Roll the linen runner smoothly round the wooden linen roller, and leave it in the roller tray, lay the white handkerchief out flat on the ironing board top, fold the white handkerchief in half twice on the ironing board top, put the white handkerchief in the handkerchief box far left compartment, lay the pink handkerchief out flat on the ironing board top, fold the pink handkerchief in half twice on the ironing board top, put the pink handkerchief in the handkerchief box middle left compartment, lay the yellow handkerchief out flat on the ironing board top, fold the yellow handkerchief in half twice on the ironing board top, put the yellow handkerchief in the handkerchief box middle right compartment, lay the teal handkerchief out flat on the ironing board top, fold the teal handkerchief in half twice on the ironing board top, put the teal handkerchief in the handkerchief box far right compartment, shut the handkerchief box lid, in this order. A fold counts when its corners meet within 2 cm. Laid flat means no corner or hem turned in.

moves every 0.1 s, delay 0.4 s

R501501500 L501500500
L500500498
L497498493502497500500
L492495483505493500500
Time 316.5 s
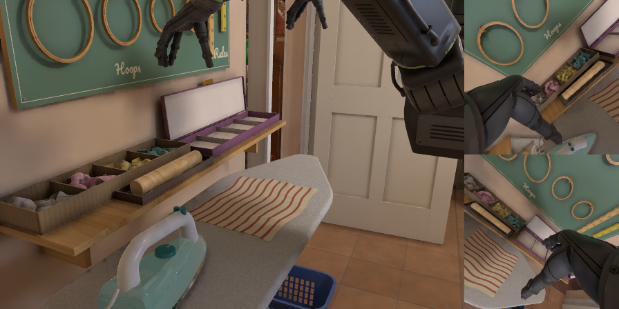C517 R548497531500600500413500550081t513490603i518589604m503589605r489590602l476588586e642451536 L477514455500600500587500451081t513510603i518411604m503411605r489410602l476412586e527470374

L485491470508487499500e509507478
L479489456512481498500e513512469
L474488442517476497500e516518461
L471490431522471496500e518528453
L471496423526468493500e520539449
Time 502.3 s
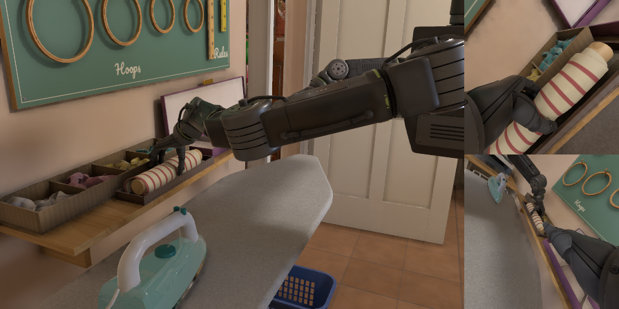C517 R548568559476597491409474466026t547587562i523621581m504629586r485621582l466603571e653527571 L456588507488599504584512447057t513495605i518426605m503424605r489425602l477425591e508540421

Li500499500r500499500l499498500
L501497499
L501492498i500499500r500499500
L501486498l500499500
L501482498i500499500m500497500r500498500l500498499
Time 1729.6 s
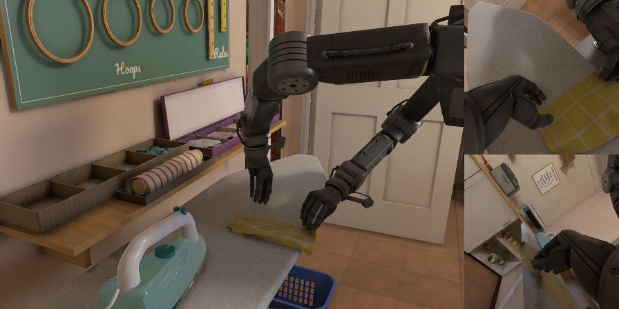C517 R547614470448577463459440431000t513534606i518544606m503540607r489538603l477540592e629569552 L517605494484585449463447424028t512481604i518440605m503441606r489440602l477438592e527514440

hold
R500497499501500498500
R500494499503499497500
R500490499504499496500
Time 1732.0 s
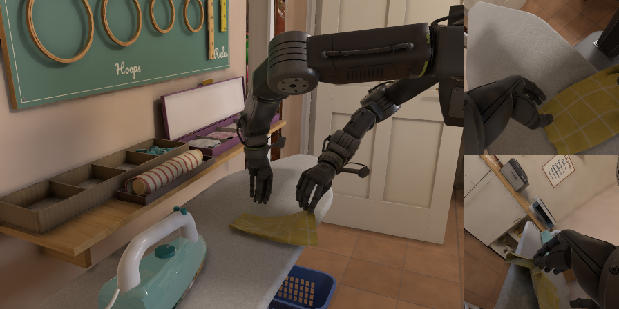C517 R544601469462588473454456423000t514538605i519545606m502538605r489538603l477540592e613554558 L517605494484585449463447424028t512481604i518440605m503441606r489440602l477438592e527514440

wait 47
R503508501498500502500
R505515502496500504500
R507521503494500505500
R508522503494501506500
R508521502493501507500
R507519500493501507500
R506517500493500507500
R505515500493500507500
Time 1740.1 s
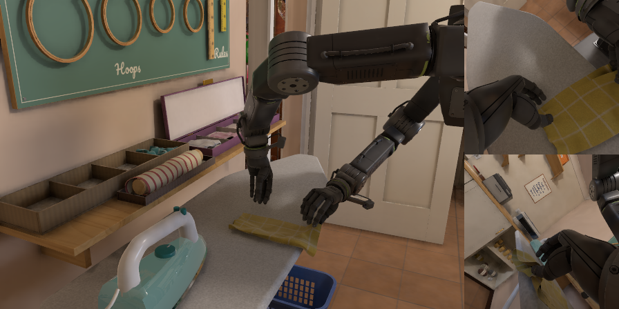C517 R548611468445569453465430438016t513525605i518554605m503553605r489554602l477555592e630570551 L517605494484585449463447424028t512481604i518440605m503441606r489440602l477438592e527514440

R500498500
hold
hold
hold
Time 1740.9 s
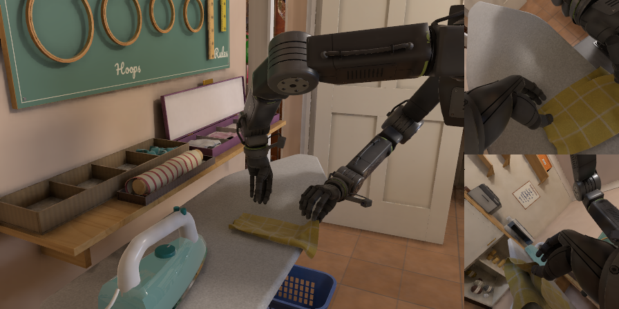C517 R547608468446562442465422449016t513525605i518554605m503553605r489554602l477555592e629570551 L517605494484585449463447424028t512481604i518440605m503441606r489440602l477438592e527514440

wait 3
R501502501t500504500i500496501m500496501r500496500l500496500
R502503501t500506500r500494500l500495500
R502505502i500495500m500495500l500495500
R503505502t500505500i500493500m500494500r500494500l500494500
R502504502t500505500i500493500m500494500r500494500l500495500
Rt500505500i500493500m500494500r500494500l500494500
Rt500505500i500492498m500494499r500494500l500494500
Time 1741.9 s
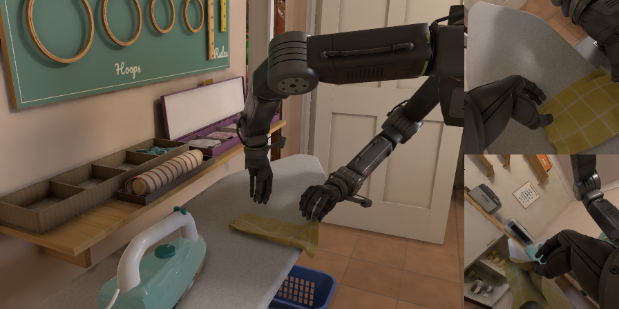C517 R547608469446562442465422449009t513529605i518551606m503550606r489550602l477551592e629570551 L517605494484585449463447424028t512481604i518440605m503441606r489440602l477438592e527514440

Rt500506500m500494500r500494500l501494500
Rt500508499
Rt501512496i498493497m501497498
Rt502522492i498488495m501493496
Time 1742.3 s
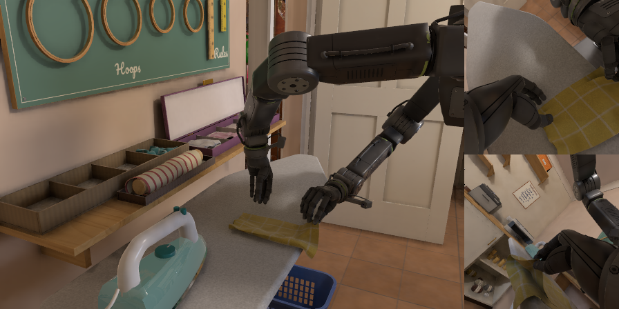C517 R548609469446562442465422449000t513533605i518544606m503543606r489543603l476545592e629570551 L517605494484585449463447424028t512481604i518440605m503441606r489440602l477438592e527514440

Rt503528488i497484493m502491495
hold
Ri494487494
hold
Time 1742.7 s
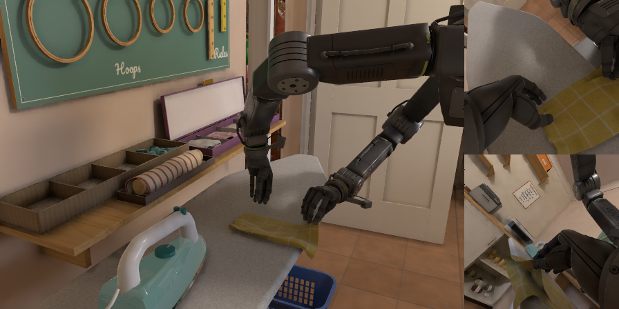C517 R548609469446562442465422449000t512534606i518543606m503541606r489538603l477540592e629570551 L517605494484585449463447424028t512481604i518440605m503441606r489440602l477438592e527514440

hold
hold
R500497499505499498500
R499494498511499496500
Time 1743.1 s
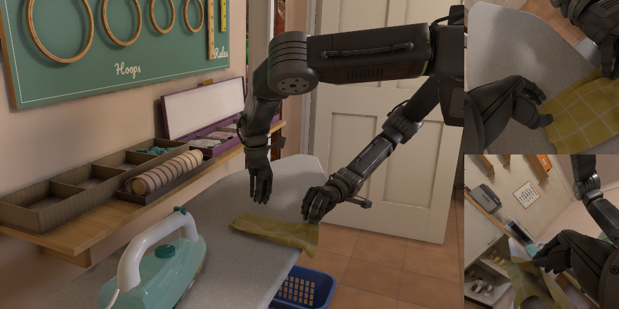C517 R548609469446562442465422449000t514537605i520541605m506540606r489538603l477540592e629570551 L517605494484585449463447424028t512481604i518440605m503441606r489440602l477438592e527514440

R498490498515498494500
R499489497517498494500
R498488497516499494500
R499488498515499494500
R497487498513500494500
R497487499512500494500
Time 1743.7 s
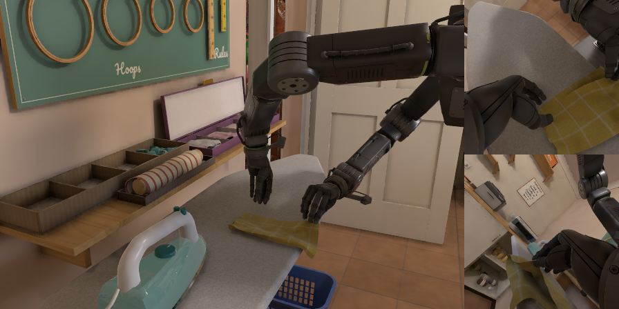C517 R547608469449568447463427442000t514537605i520541605m506540606r489538603l477540592e627568553 L517605494484585449463447424028t512481604i518440605m503441606r489440602l477438592e527514440

R496487499512500494500
R497489499512500494500
R498492499
hold
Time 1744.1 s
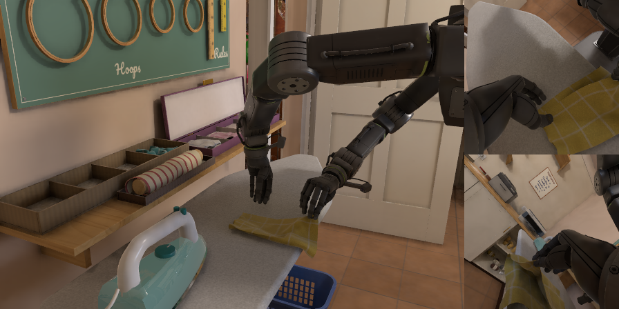C517 R546604469454579458459440431000t514537605i520541605m506540606r489538603l477540592e622562557 L517605494484585449463447424028t512481604i518440605m503441606r489440602l477438592e527514440

R501498500
hold
hold
hold
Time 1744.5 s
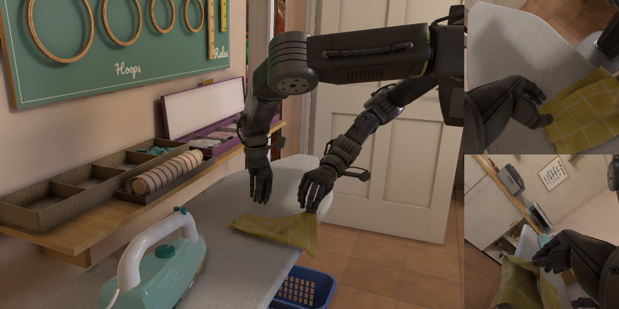C517 R545601469459586469456452424000t514537605i520541605m506540606r489538603l477540592e615556559 L517605494484585449463447424028t512481604i518440605m503441606r489440602l477438592e527514440

hold
R501498499503499503500 L509501495498504498500m500499499l500499500
R501494498506499505500e498498500 L517502491496508495500t500502500i500499500m500498499r500499500l500498500
R501492497508499508500e498499499 L523503488494512493500m500498500
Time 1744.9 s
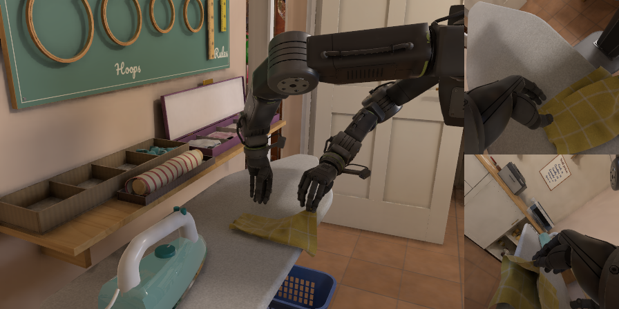C517 R545600469460586470456453424000t514537605i520541605m506540606r489538603l477540592e614555559 L517605494484585449463447424028t512481604i518440605m503441606r489440602l477438592e527514440

R501491496509499509500e499500498 L524504487493513492500i500498500r500498500
R501492497509499510500 L523505488493514492500
R502493497509499510500 L521505489493514492500t500501500i500498500m500499500r500498500l500499500
R502495498509499510500 L520506490493513492500
R502497498509499509500 L518506491493513492500m500499500
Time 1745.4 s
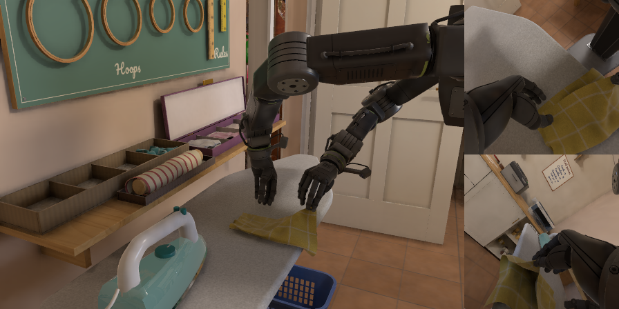C517 R545599469457586473458454422000t514537605i520541605m506540606r489538603l477540592e614555559 L521605492484584447457446428030t512482604i518440605m503439605r489439602l477437592e527514440

R501498498507499507500 L515507491495509494500
L513507491
L512508490
L510509490
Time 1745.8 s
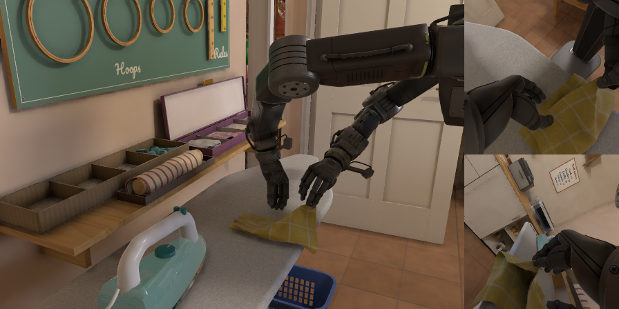C517 R545596468447583482464458416000t514537605i520541605m506540606r489538603l477540592e615556558 L528607488483581444441446441033t512483604i518437605m503438605r489437602l477436592e528517441

L508508491
L505507493
L502505494
L501503494
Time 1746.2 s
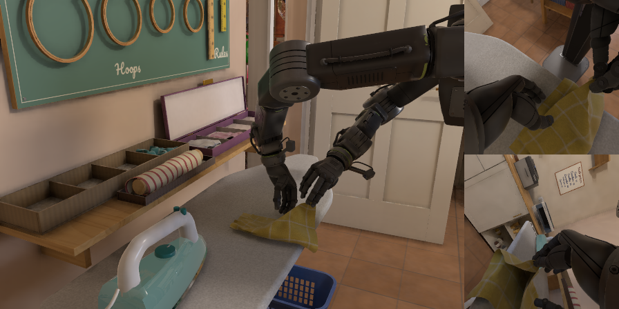C517 R545596468444581485466461414000t514537605i520541605m506540606r489538603l477540592e615557558 L531608486483579442435446446033t512483604i518437605m503438605r489437602l477436592e528518441

L499502494
L497501493
L496500492e499503491
L496500490e498504488
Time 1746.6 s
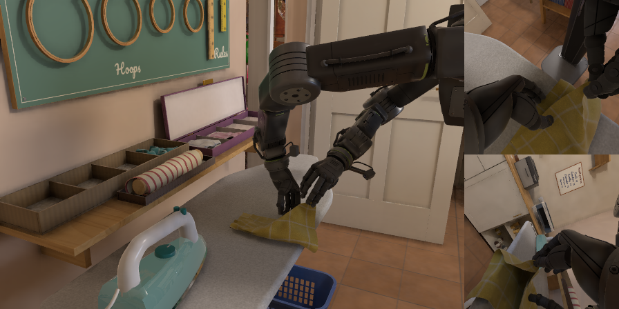C517 R545596468443581485467461414000t514537605i520541605m506540606r489538603l477540592e615557558 L533610483483579442435446446033t512483604i518437605m503438605r489437602l477436592e528519440

L495500489
L495501488
L494500488
L495500488
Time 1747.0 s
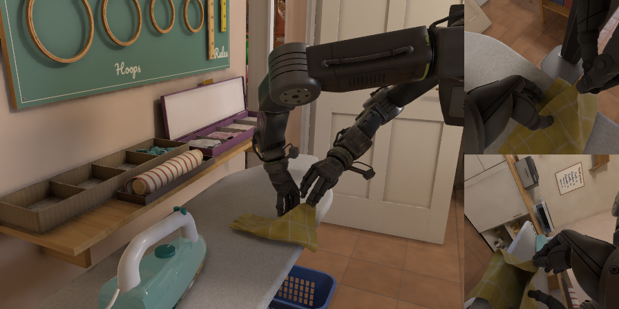C517 R545596468443581485467461414000t514537605i520541605m506540606r489538603l477540592e615557558 L532611481483579442435446446033t512483604i518437605m503438605r489437602l477436592e527519438

L496500491
L498500494
hold
hold
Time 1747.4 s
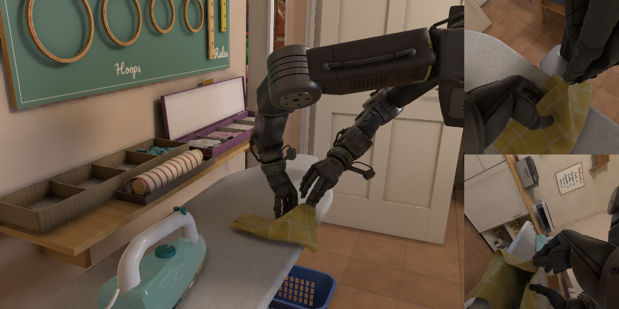C517 R545596468443581485467461414000t514537605i520541605m506540606r489538603l477540592e615557558 L530611478483579442435447446033t512483604i518437605m503438605r489437602l477436592e527520434

hold
L498501501
L495502502500500501500
L492502504501500501500
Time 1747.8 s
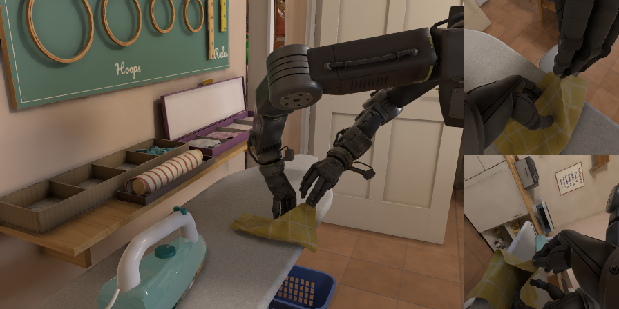C517 R545596468443581485467461414000t514537605i520541605m506540606r489538603l477540592e615557558 L529611476483579442435446446033t512483604i518437605m503438605r489437602l477436592e527519432

L490502504
L490501505501500502500
L490500505501500502500
L490500505501499502500
L490500505
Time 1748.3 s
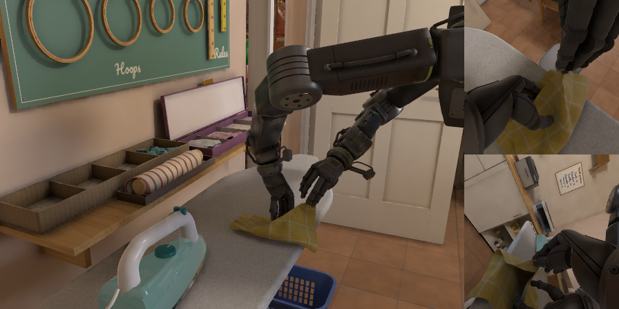C517 R545596468443581485467461414000t514537605i520541605m506540606r489538603l477540592e615557558 L527611476482579442435446446033t512483604i518437605m503438605r489437602l477436592e527520433

L490500505502499502500
L490499505
L490499505
L490499504501500502500
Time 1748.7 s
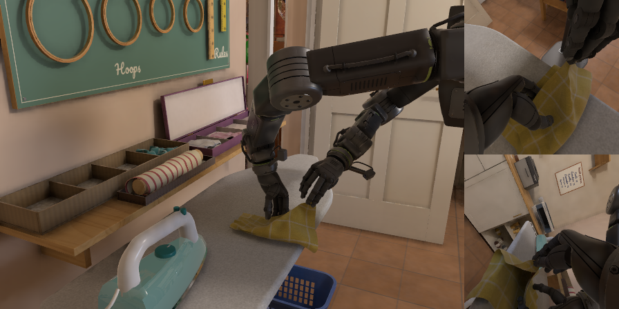C517 R545596468443581485467461414000t514537605i520541605m506540606r489538603l477540592e615557558 L524611478481580443436446445033t512483604i518437605m503438605r489437602l477436592e527520434

L490500505
L491501505501500502500
L491501505502499501500
L491501505502499501500i500501500r500501500
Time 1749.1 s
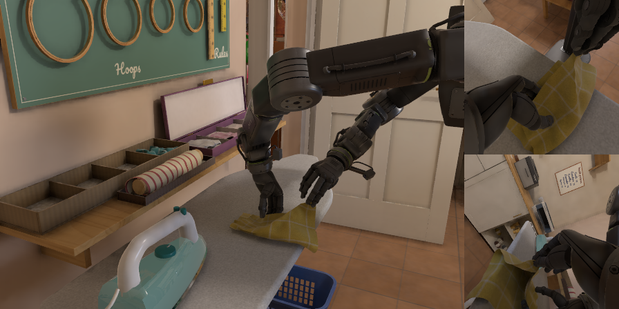C517 R545596468443581485467461414000t514537605i520541605m506540606r489538603l477540592e615557558 L520611479481580444437446444033t512483604i518437605m503438605r489437602l477436592e527521435

L491501505502499501500
L492501506502499501500t501500500r500502500l500501500e502500507
L491501506502499502500r500501500
L491500506r500501500l500502500
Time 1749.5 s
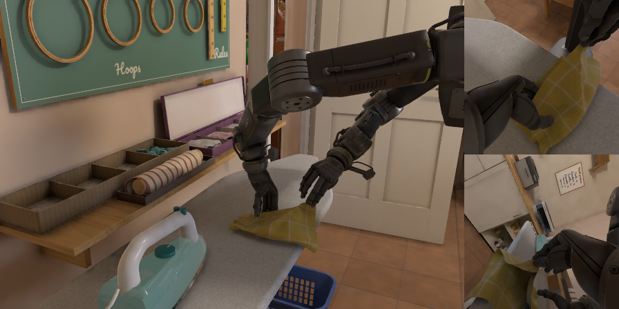C517 R545596468443581485467461414000t514537605i520541605m506540606r489538603l477540592e615557558 L517611481480581445438446443033t512483604i518437605m503438605r489437602l477436592e527522436

L491500506502499502500m500501500l499500500
L492500506502499501500m500501500l500501500
L492500506502499501500t500495500i500503500r500505500l500505500
L492500505502499501500t500499500i500501500r500500499l501500500
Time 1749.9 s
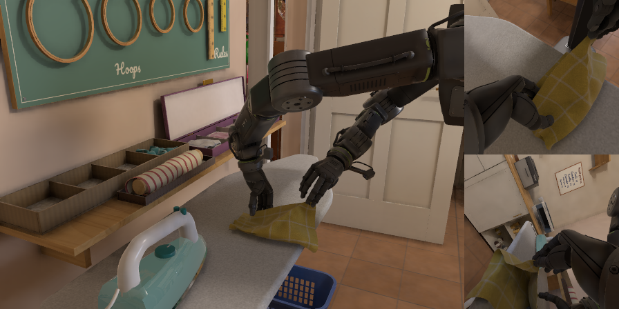C517 R545596468443581485466461414000t514537605i520541605m506540606r489538603l477540592e615556558 L514611483480582446440446441033t513483604i518438605m503438605r489438602l477437592e528522437

L492500505502499501500t500495500i500503500m500502500r500505500l500504500
L491500505502499501500t500501500i500499500m500501500r500498500l500497500
L491500505502499501500
L492500505502499501500i500499500l500497500
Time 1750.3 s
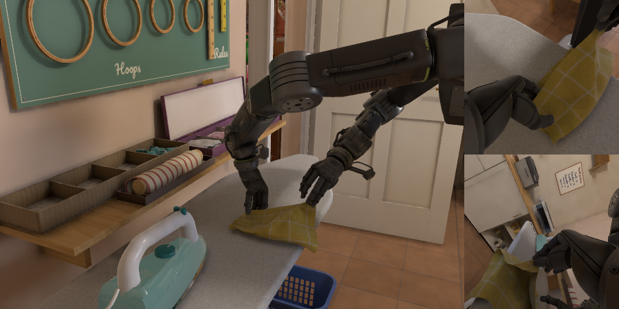C517 R545596468443581485467461414000t514537605i520541605m506540606r489538603l477540592e615556558 L511611485479582447441447440029t513481604i518440605m503439605r489441602l477440592e528523439

hold
L497500502
hold
hold
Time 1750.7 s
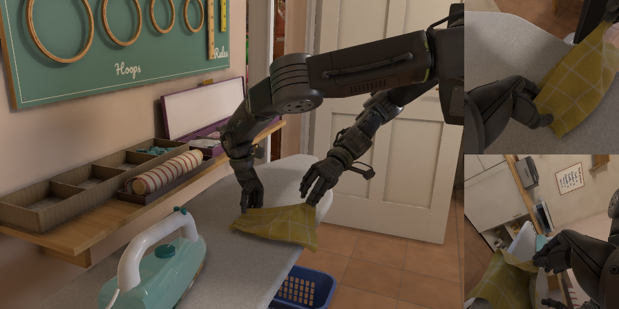C517 R545596468443581485467461414000t514537605i520541605m506540606r489538603l477540592e615556558 L508611487479583449442447438029t513481604i518439605m503440605r489440602l477437592e529523440

hold
hold
L501501500r500501500
L502502501t500495500i500505500m500505500r500505500l500504500
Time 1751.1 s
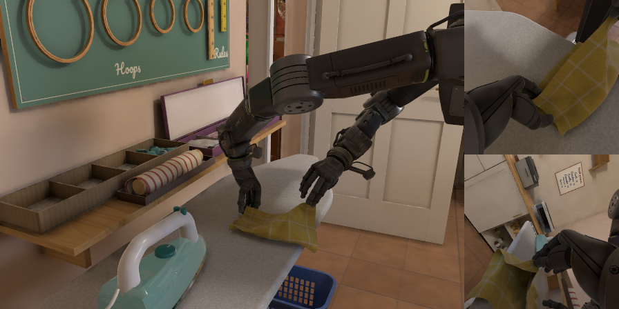C517 R545596468443581485467461414000t514537605i520541605m506540606r489538603l477540592e615556558 L507610487479584449442448437030t513482604i518439605m503440605r489439602l477437592e529524441

L503503502t500493500i500508500l500507500
L504504504t500496500i500505500m500505500r500506500l500509500
L505504505t500496500i500505500m500505500r500506500l500505500
L505504506t500497500i500505500m500505500r500506500l500505500
L506503505i500505500m500505500r500506500l500505500
L505503504t500496500i500505500m500505500r500506500l500505500
Lt500496500i500505500m500505500r500506500l500506500
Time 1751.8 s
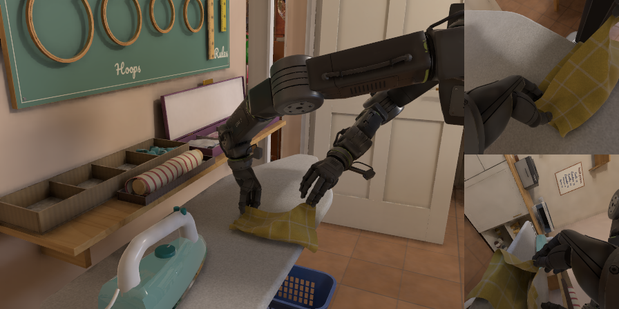C517 R545596468443581485467461414000t514537605i520541605m506540606r489538603l477540592e615556558 L508611488479584449442448437019t513476604i518446605m503444605r489444602l477443592e529524441

Lt500496500i500505500m500505500r500506500l500506500
Lt500496500i500506500m500505500r500506500l500506500
Lt500496500i500506499m500505500r500506500l500506500
Lt500496500i500506498m500505499r500505499l500505500
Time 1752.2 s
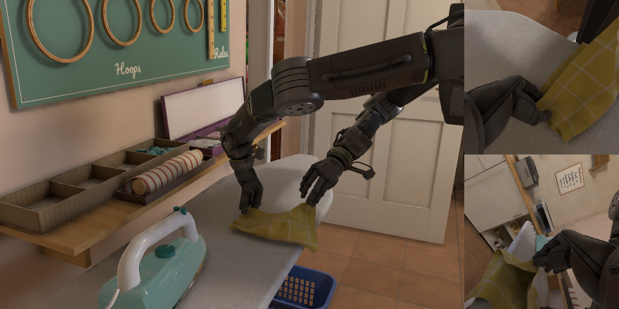C517 R545596468443581485467461414000t514537605i520541605m506540606r489538603l477540592e615556558 L509612490479584449442447437009t513473604i518451606m503451605r489453603l477450592e530525443

Lt499495500i500505498m500506499
Lt500494500m500504500
Lt500493500
Lt501493498i499501500m500502499
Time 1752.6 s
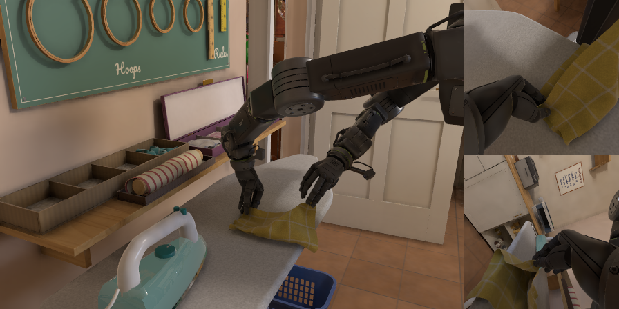C517 R545596468443581485467461414000t514537605i520541605m506540606r489538603l477540592e615556558 L509612490479584449442448437000t513469604i518457606m503456606r489459603l477457592e530525443

Lt501484494i498506498m501505497
Lt502475490i498512495m501507496
Lt503474489i498514494m501508496
hold
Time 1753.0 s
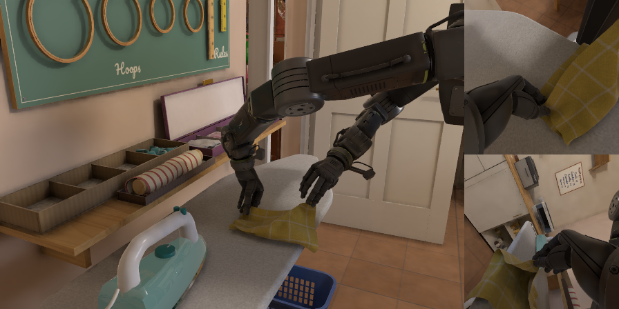C517 R545596468443581485467461414000t514537605i520541605m506540606r489538603l477540592e615556558 L509612490479584449442448437000t512468606i519458605m503460606r489462602l477460592e530525443

L500499499501500500500
R501502498500501499500 L499496498502498500500
R501503496500501497500 L497491497504497499500
R501504494501501496500 L496488495505496498500
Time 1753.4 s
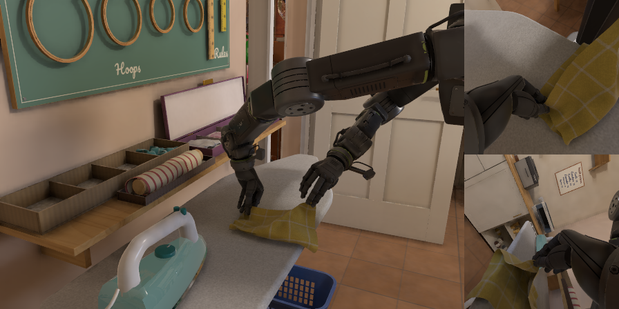C517 R545596468443581485467461414000t514537605i520541605m506540606r489538603l477540592e615556558 L509612490479584449442448437000t514464605i521458606m504461605r489462602l477460592e530525443

R501504492501501496500 L495487494506495497500
R501503491501501496500 L494487492506495497500
R500502491501502496500 L494487492506495497500
R500501491501502496500 L495488492506495497500
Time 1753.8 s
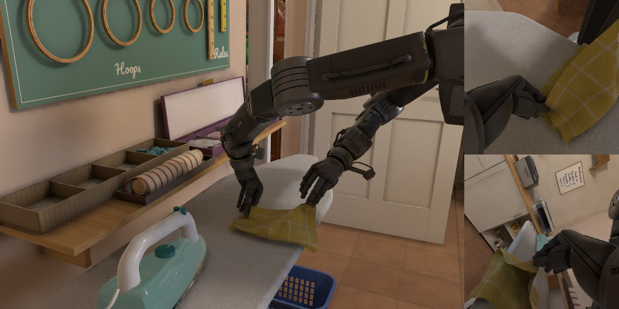C517 R545596468444582485466461415000t514537605i520541605m506540606r489538603l477540592e615557557 L509611490480584450443449436000t514464605i520458606m505462605r489462602l477460592e529525441

R499501490501502496500 L494489491506495498500
R498500490500501496500 L493489489506495498500e496492481
R497500489500501495500 L493488488506495498500
R495499487501501495500 L492487487506495498500
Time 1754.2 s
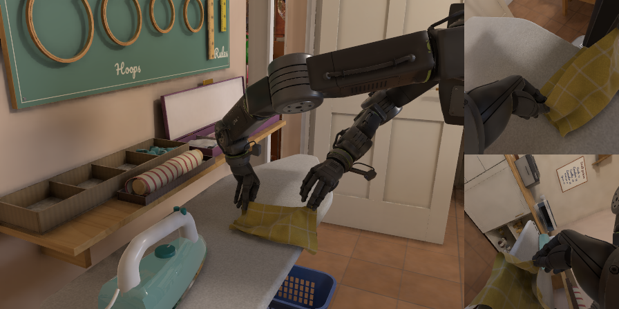C517 R545597465448584487463463415000t514537605i520541605m506540606r489538603l477540592e613556555 L507607488485588455445455430000t514464605i520458606m505462605r489462602l477460592e528523436

R494498486501502495500 L491486485506495498500
R494498484501501495500 L490487484507495498500
R494497484501501495500 L489488483507495498500
R493497484501501495500 L488489483507495498500
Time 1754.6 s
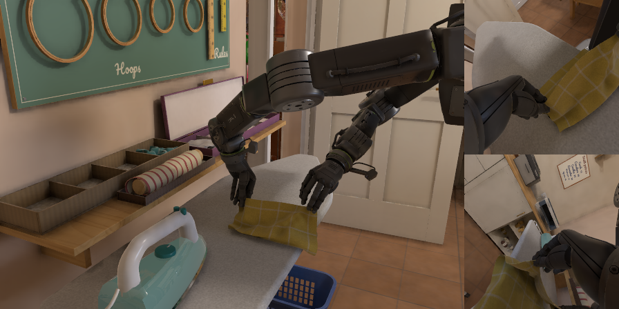C517 R544597462451587488460466415000t514537605i520541605m506540606r489538603l477540592e610556553 L505604485489591460448460424000t514464605i520458606m505462605r489462602l477460592e527521430

R493496483501501495500 L488490483506495498500
R493498483501502495500 L489491483506495498500
R493498482501502495500 L490492483506495498500
R492498482502502494500 L490494483507496497500
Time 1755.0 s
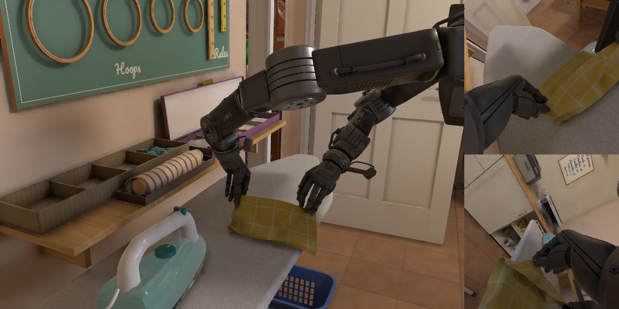C517 R542597458456589489457469415000t514537605i520541605m506540606r489538603l477540592e605554549 L502600481493594466451467419000t514464605i520458606m505462605r489462602l477460592e526519422

R492498482504502494500 L490495483507496497500
R491498483505502494500 L490496483508497497500
R491498483506502494500 L490497482508497497500
R491498483506502494500e486493474 L491498482508497496500
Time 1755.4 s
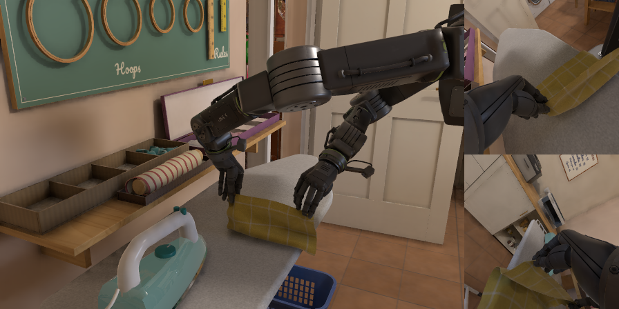C517 R540596453461592491454472416000t514537605i520541605m506540606r489538603l477540592e600553543 L498597476497596472455474415000t514464605i520458606m505462605r489462602l477460592e526518416

R493498484506502494500e489496474 L491499483507497496500
R495498488 L494499488
R498498493502501497500 L497500493503499499500
hold
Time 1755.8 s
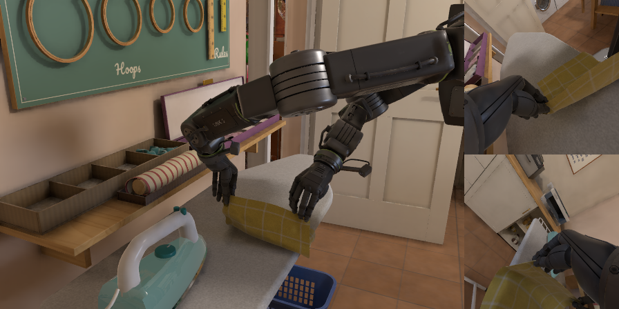C517 R537595448467594496451479416000t514537605i520541605m506540606r489538603l477540592e595550536 L495595471501598480457482411000t514464605i520458606m505462605r489462602l477460592e527520410

R502500500
hold
hold
hold
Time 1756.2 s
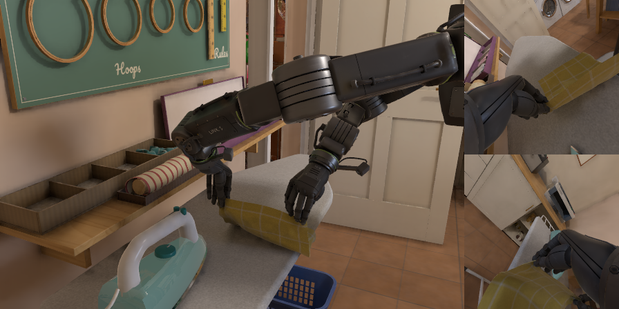C517 R535595444472596501448486416000t514537605i520541605m506540606r489538603l477540592e592548530 L493595466505599486459489409000t514464605i520458605m505462605r489462602l477460592e528521407

R504495505501500500500e503504504 L504494505e498494502
R506488509502500500500e506506508 L506488510500500499500e498491502
R508482514 L508482513501500499500e497489502
R509480516503500500500 L509480514
R509479517 L509479515501500499500
